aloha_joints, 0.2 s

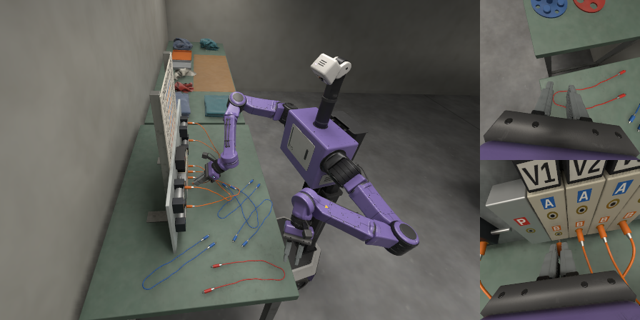R joints 103 23 62 101 22 83 81, 613 -83 84, 73 -15 -67, -20 -98 0, 9. L joints 136 102 54 137 -77 -128 -48, 395 448 164, 30 44 -85, 82 -57 0, 28. Torso joints 743. Base. Camera 771 780 954, -31 -71 -64, -94 33 8
[2.371, 1.784, 0.934, 2.394, -1.340, -2.234, -0.842, 0.30, 1.793, 0.405, 1.086, 1.756, 0.390, 1.452, 1.417, 0.10, 0.743, 0.000, 0.000, 0.000]

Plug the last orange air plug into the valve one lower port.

[2.371, 1.783, 0.934, 2.394, -1.340, -2.233, -0.842, 0.30, 1.781, 0.404, 1.090, 1.720, 0.399, 1.427, 1.402, 0.01, 0.743, 0.000, 0.000, 0.000]
